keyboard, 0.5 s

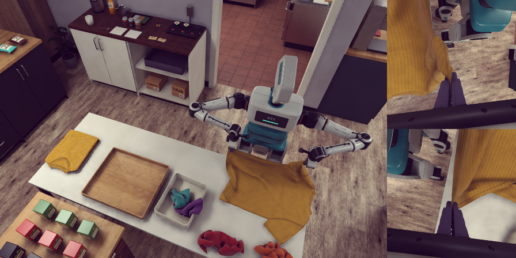R 263 1558 1096, 3 99 10, -29 11 -95, 3. L 743 1529 967, 10 94 32, 27 -33 90, 3. Base. Camera 1721, 0 77 64, 100 1 0

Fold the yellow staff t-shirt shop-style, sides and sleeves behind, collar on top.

R> a3 f43 w26 i5 e4 l2 x3 L> a13 f4 s11 k1 e4 x3
